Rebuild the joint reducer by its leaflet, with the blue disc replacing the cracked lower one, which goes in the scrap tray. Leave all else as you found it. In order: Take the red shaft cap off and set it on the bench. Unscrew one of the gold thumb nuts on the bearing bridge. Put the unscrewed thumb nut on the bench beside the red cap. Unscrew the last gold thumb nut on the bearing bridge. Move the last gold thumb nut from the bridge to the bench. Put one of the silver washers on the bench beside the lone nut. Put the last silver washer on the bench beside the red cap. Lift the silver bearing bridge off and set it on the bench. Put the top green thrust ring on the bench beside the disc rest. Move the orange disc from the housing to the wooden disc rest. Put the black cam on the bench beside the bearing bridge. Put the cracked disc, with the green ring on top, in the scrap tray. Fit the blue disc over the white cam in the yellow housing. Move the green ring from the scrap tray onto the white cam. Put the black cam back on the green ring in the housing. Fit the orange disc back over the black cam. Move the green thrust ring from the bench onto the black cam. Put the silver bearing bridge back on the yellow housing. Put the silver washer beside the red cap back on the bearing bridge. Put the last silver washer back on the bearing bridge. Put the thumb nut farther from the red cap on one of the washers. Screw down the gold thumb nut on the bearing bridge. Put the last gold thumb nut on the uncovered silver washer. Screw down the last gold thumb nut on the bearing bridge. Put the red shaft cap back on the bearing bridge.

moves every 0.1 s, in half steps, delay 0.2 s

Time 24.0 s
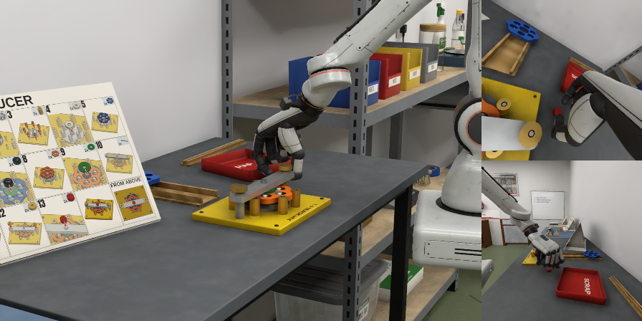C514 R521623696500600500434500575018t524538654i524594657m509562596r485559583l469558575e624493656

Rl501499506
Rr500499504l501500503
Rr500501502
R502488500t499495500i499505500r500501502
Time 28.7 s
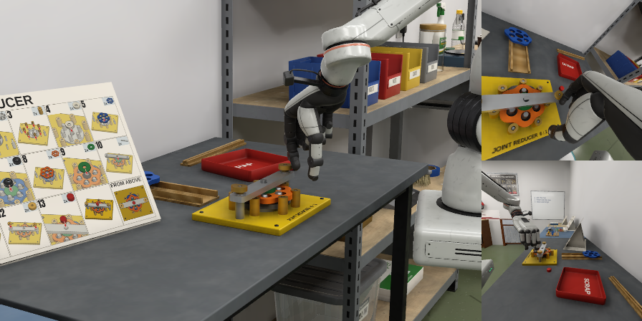C514 R534605661500600500464500593045t521518677i521606678m509562605r486557594l470556584e637493659

R478500500i501496500
R482498479i501493500
R476498472i501494500
R466498468
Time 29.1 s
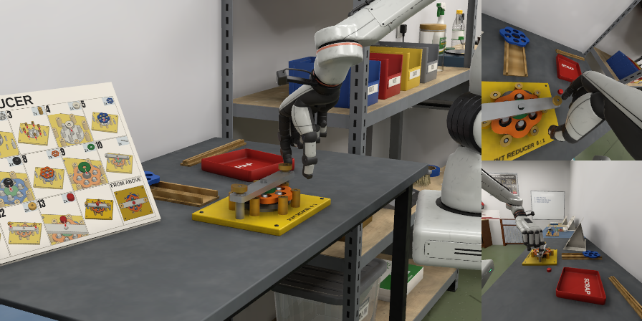C514 R530605664500600500465500593051t521518677i521619678m509562605r486557594l470556584e636493658

R465500460i503490500
R479500453i503484501
R505500460i501483500
R522498474i500490500
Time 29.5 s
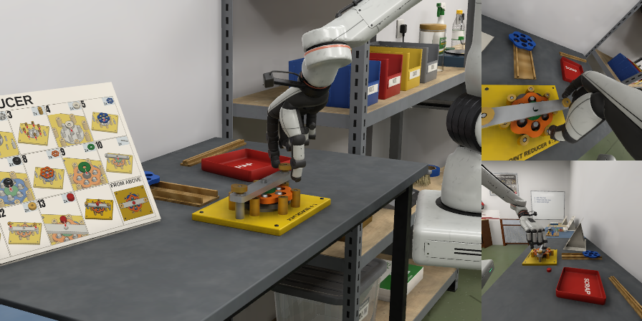C514 R523605657500600500465500594053t521518677i522622678m509562605r486557594l470556584e627493656

R524498500i500501500
R518498523i499505500
R526500532
R537500535i499507500
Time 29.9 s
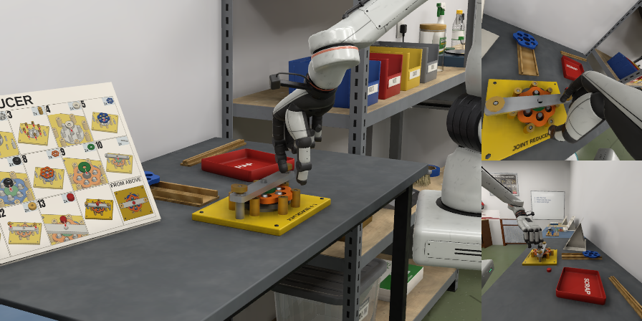C514 R527605653500600501464499593047t521518677i522610678m509562605r486557594l470556584e628493657

R537500543i498513501
R524502550i497518501
R497502544i498521501
R478500528i499509500
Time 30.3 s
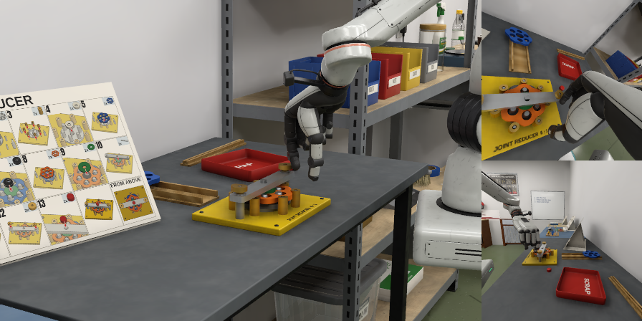C514 R533605660500600500464500593044t521518677i522605677m509562605r486557594l470556584e637493659

R478498502i501498500
R482498479i501494500
R476500472
R464500469i501495500
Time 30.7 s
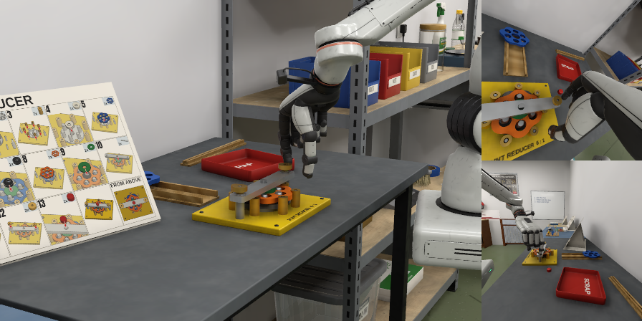C514 R530605664500600500465501593051t521518677i521619678m509562605r486557594l470556584e636493658

R465500460i502490501
R481500453i502484501
R505500460i501483500
R522498474
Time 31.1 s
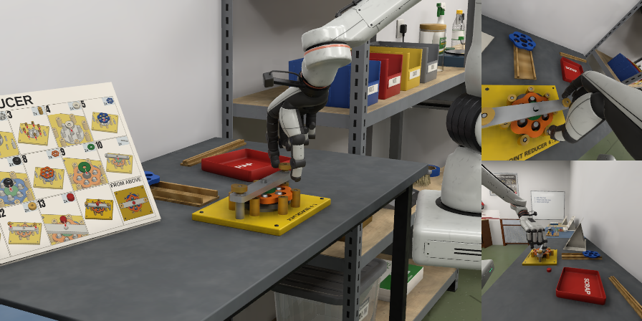C514 R523605657500600501465500594053t521518677i522622678m509562605r486557594l470556584e627493656

R524498502i500502500
R520498523i499505500
R526500532i499505500
R539500535
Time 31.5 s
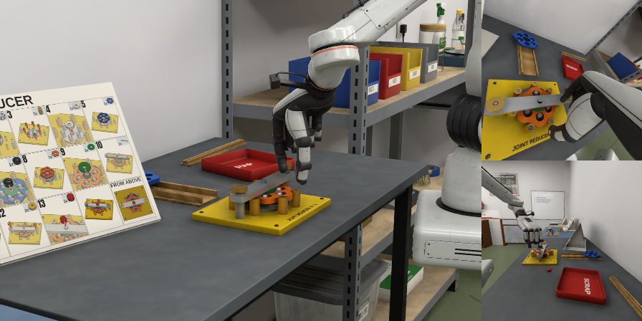C514 R527605653500600501464499593047t521518677i522610678m509562605r486557594l470556584e628493657

R535500544i498513501
R522502549i497518501
R497502542i498520501
R480500530i500511500
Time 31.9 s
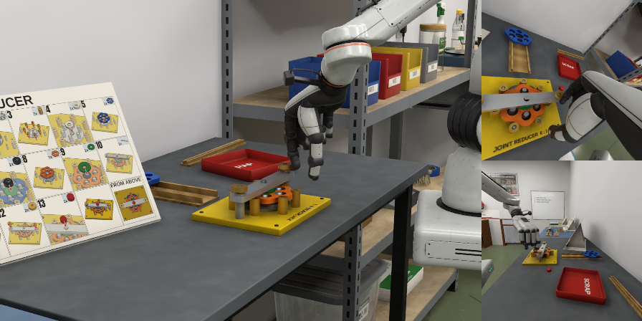C514 R533605660500600500464500593044t521518677i521606678m509562605r486557594l470556584e637493659

R478500502i501498500
R482500479i501494500
R476498472i500494500
R464498469i501495500
